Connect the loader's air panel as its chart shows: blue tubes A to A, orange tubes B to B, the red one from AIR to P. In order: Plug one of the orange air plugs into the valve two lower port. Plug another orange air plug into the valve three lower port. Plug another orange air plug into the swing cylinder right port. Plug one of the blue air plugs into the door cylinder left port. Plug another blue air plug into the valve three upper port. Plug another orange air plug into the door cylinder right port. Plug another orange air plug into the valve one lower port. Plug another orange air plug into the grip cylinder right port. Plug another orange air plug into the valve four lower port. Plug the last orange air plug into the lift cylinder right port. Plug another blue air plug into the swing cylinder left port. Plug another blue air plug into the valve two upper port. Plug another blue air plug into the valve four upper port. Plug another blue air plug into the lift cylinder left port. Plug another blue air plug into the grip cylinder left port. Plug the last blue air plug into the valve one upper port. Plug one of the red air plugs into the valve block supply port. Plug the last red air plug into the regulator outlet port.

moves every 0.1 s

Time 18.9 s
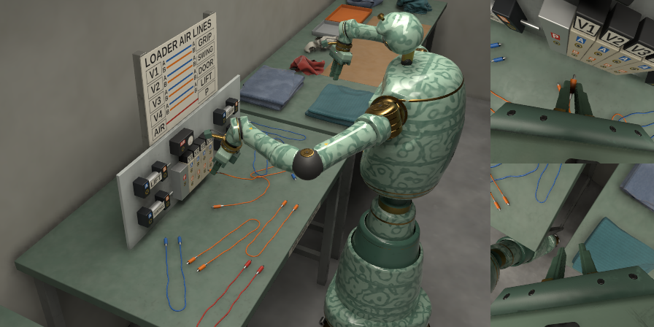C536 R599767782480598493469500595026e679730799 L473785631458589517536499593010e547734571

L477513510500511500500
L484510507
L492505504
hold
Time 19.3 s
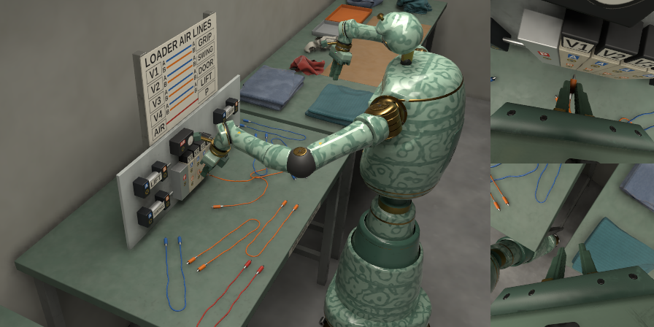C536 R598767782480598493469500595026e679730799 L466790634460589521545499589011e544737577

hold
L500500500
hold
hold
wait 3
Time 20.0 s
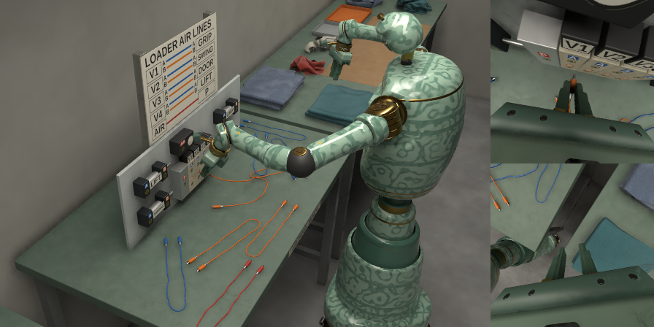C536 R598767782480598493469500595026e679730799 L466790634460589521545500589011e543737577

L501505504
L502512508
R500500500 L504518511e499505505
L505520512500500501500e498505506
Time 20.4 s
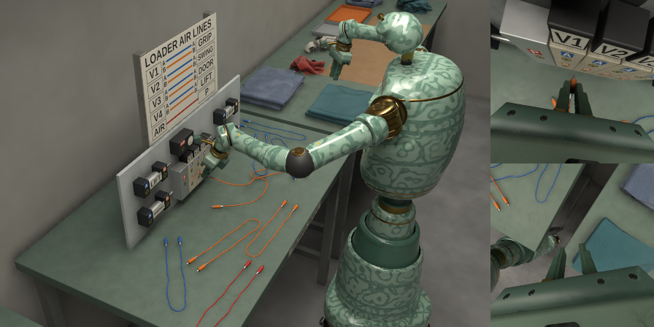C536 R598767782480598493469500595026e679730799 L466795637460589520545500589011e543739579

L504519512
L503517511
L500512509
L497507507
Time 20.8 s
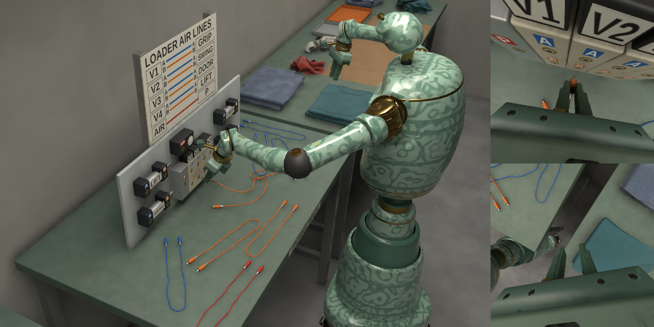C536 R598767782480598493469500595026e679730799 L467802642459589521545500589011e542742582

L495502504
L495499503
L494499504
L492499504
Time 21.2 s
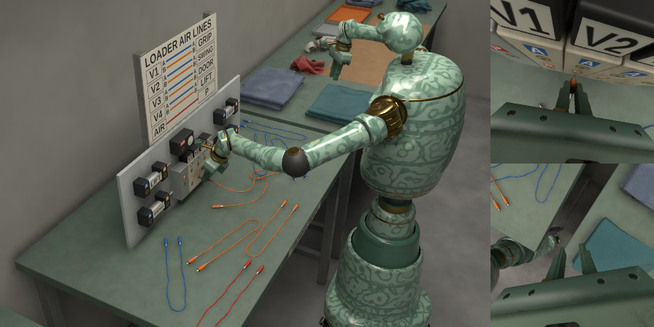C536 R598767782480598493469500595026e679730799 L465803643459589521545500589011e541743585

L491499505
L489499505
L490500505
L491500504
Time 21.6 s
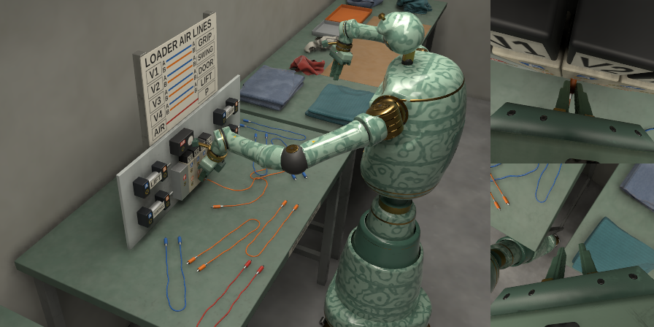C536 R599767782480598493469500595026e679730799 L463803644461590520545500589011e540743589

hold
hold
hold
hold
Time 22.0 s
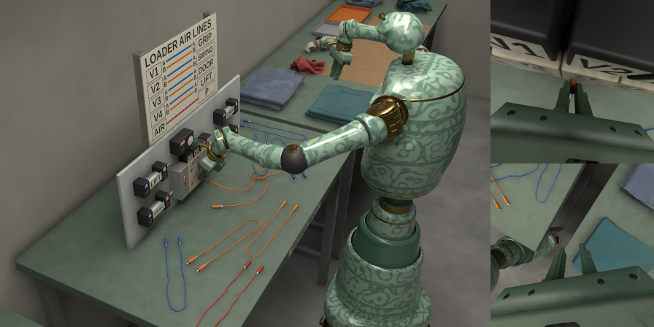C536 R599767782480598493469500595026e679730799 L463803644461590520545500589011e539743589

hold
hold
L498500501
L502499499
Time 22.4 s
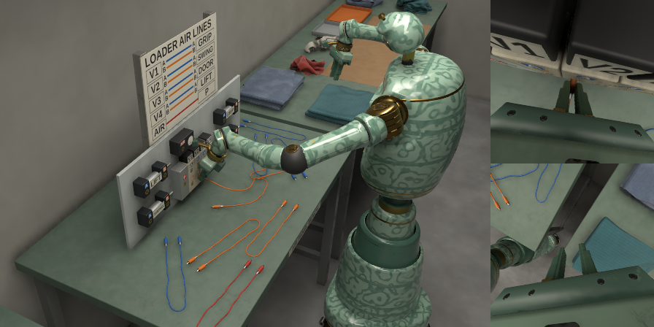C536 R599767782480598493469500595026e679730799 L463803644460590520545500589011e540743589

L503499499
hold
hold
hold
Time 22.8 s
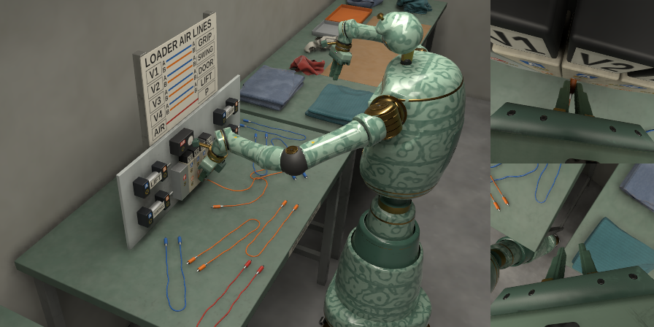C536 R598767782480598493469500595026e679730799 L463803644459589520545500589011e540743587

L503499500500500500511
hold
hold
hold
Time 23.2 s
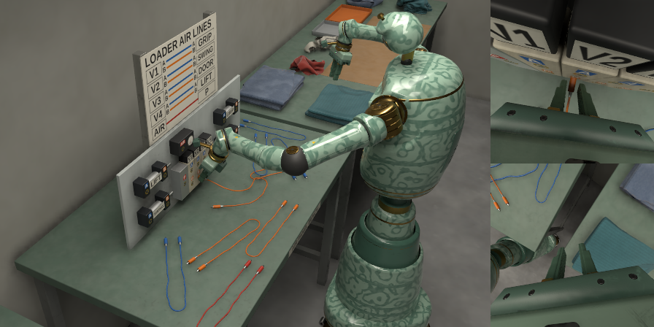C536 R599767782480598493469500595026e679730799 L463802644459589520545500590022e540743587

L500499499
L504493497
L511485496500501500500
L522477497500504500500
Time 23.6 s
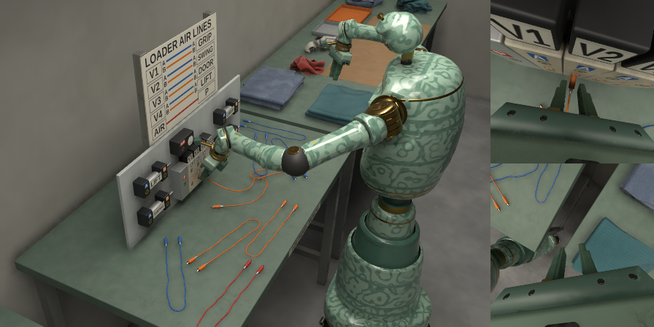C536 R598767782480598493469500595026e679730799 L465800643459589521545500589022e541742584

L532474501501509500500
L542482512501518501500
L549493524501526501504
L552501533501530501500
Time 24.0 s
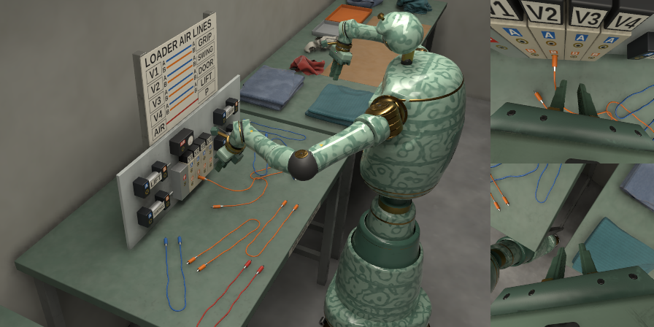C536 R598767782480598493469500595026e679730799 L482792648464588531565500576024e545738574

L553505536501531501500
L552507536502532501500e500503501
L552507536502532500500
L552506537502532500500
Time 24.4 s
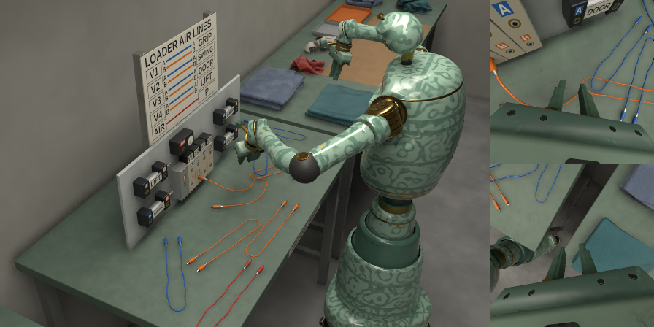C536 R598767782480598493469500595026e679730799 L504795663480587545592501539026e546740574

L552507537502532500500
L552507537503532500500
L552507536503532500500
L551506536502532499500
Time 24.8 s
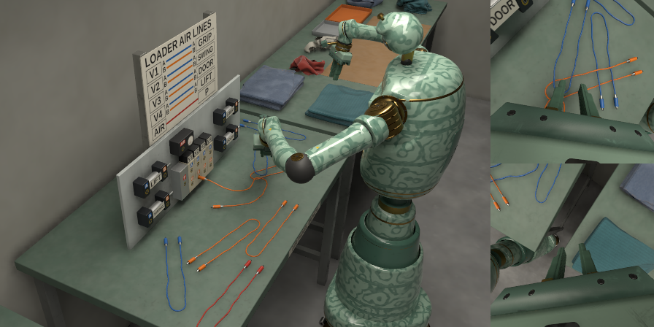C536 R598767782480598493469500595026e679730799 L526798679503585552600501493026e544745581

L550506536502531499500
L550506536502531499500
L550506535502531499500
L549506534502530499500
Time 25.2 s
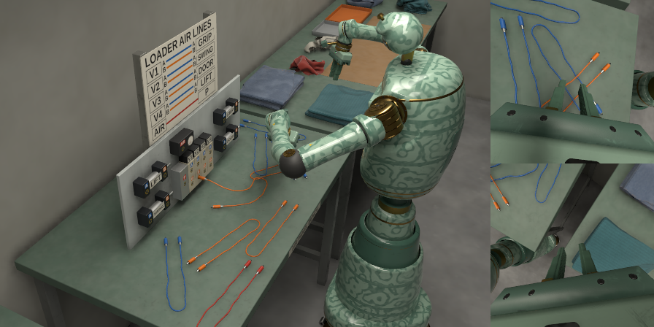C536 R598767782480598493469500595026e679730799 L547801694527584547586500449026e540751597

L548506533502529499500
L544505531502527499500
L538504526501523499500
L528503519501517499500
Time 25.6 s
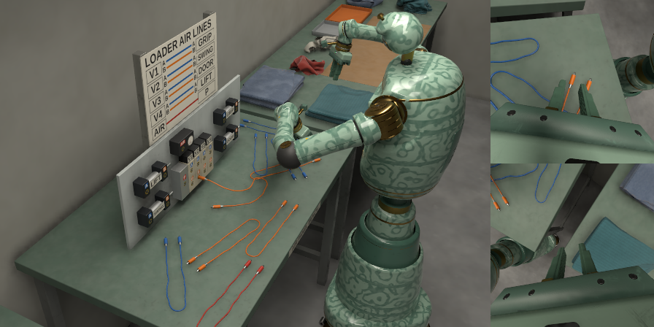C536 R598767782480598493469500595026e679730799 L566804707545583534560500420026e540756616

L518502512501511499500
L509501505
L502500501500501500500
hold
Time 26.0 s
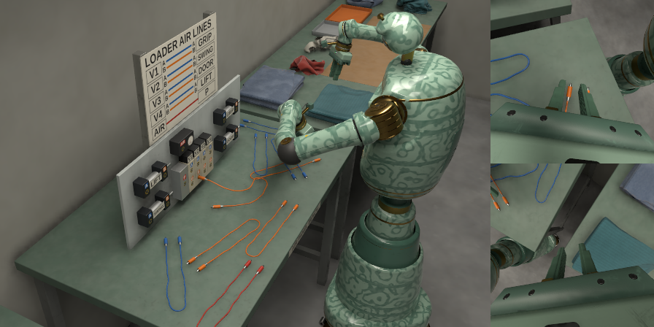C536 R598767782480598493469500595026e679730799 L571805710549582529551500414026e541757622

L500499500
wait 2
L499506499
L498512497
L497520496
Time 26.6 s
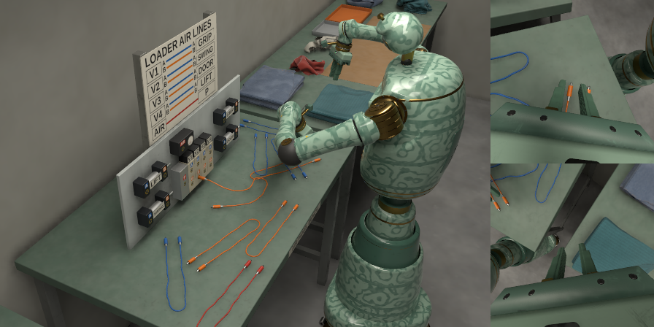C536 R598767782480598493469500595026e679730799 L570807710549582529551500414026e541758622

L496525496500499500500
L497524498
L499519499
L501513499
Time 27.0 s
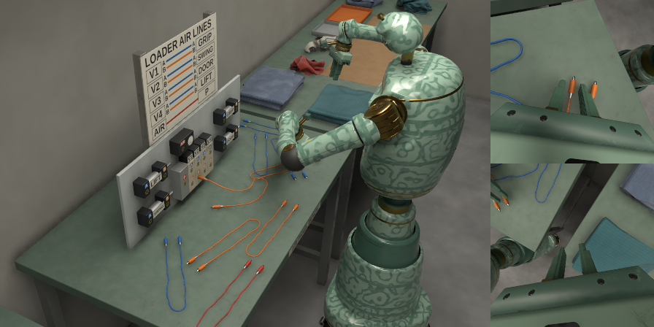C536 R598767782480598493469500595026e679730799 L569817709549582530552500414026e544763621

L500509499
L500505500
hold
hold
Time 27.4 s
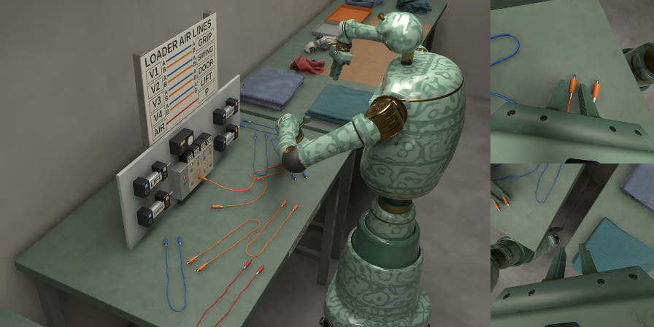C536 R598767782480598493469500595026e679730799 L569819708549582530552500414025e545764621

L500501500500500500492
hold
L501501500500500500492
L501501500500500500492
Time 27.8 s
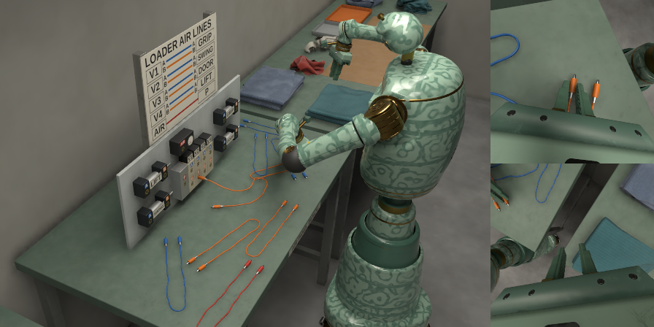C536 R598767782480598493469500595026e679730799 L569819708549582530552500414011e544764621

L501501500500500500494
hold
hold
L501501500500500500496
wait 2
L501491500
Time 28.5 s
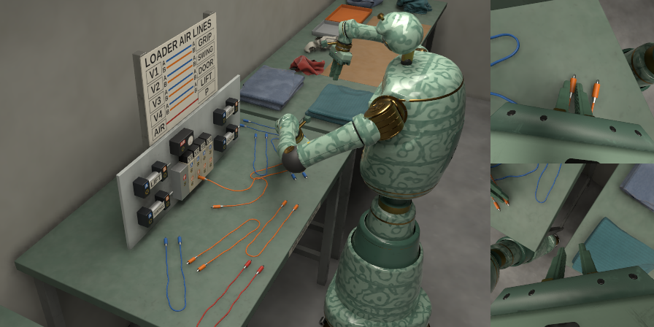C536 R598767782480598493469500595026e679730799 L569819708549582530552500414011e545764621

L500480499
L496464497500497500500
L492453493500494500500
L488446489500492500500
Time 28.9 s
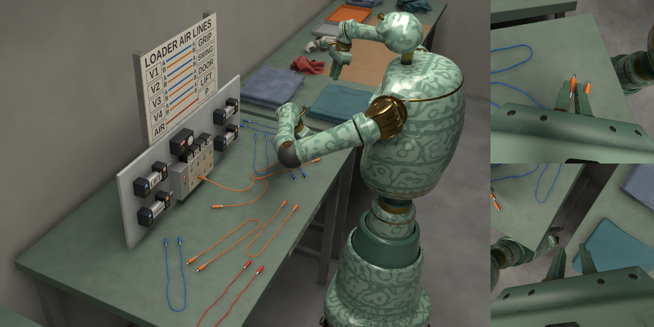C536 R598767782480598493469500595026e679730799 L567803707546582533557501418011e540757617

L484443486500489499500
L482442484499488499500
L481442483499487499500
L478444482500485500500
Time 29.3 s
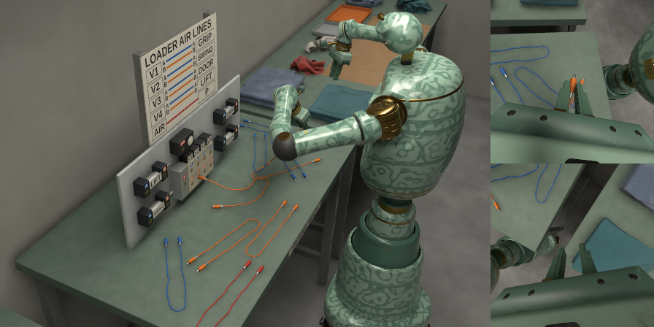C536 R598767782480598493469500595026e679730799 L559778700540582541572500430011e535743607

L475447480500483500500
L468457473500478499500
L460469467500472499500
L454483462500468500500e515482450
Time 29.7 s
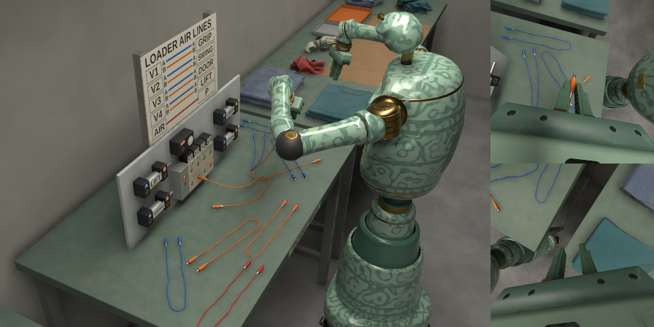C536 R598767782480598493469500595026e679730799 L544762688523582553592500460011e537732591

L451493460499466500500
L450499460499465500500
L451501460500465500500
L451503459500465500500
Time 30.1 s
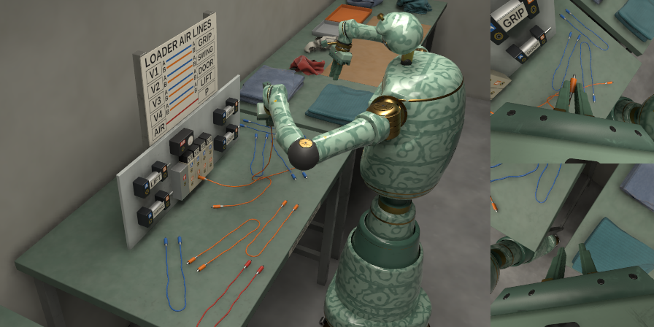C536 R598767782480598493469500595026e679730799 L523761671494582558599500511011e545728573

L451506459500466500500
L451513460499466500500
L452521461499466501500
L454528463499467501500
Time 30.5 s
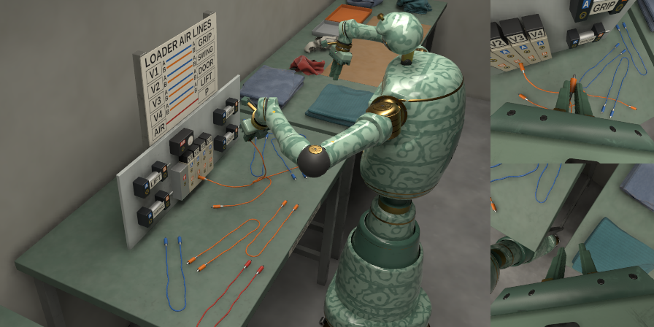C536 R598767782480598493469500595026e679730799 L502768654467582547582500557011e551728564

L456534464500469500500
L456537468500471500500
L455537472499473501500
L457535484499479501500
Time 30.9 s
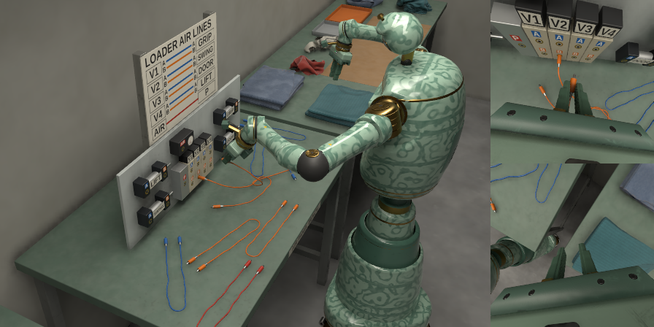C536 R598767782480598493469500595026e679730799 L483783641451582530552500585011e551732565

L461531496500486501500e484511523
L472522504
L483512506
L492506505499500500500
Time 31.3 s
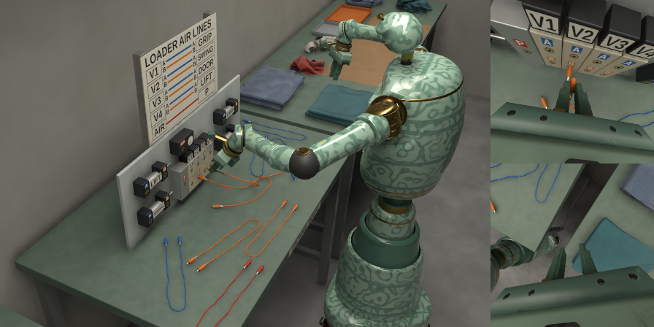C536 R598767782480598493469500595026e679730799 L472791642449582526545500589011e546735573

L496502503
L499501502
hold
hold
hold
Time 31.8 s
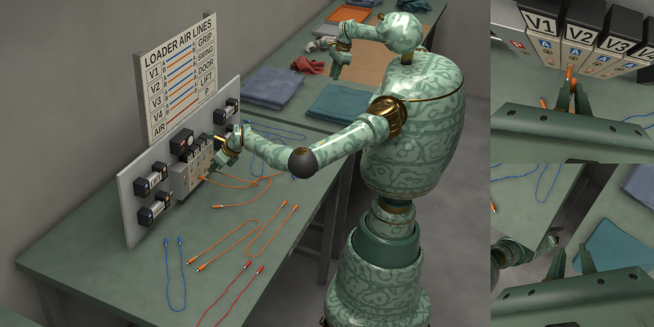C536 R598767782480598493469500595026e679730799 L471792643449582526545500589011e545736574

hold
L501504504
L502509508
L504514512501500501500
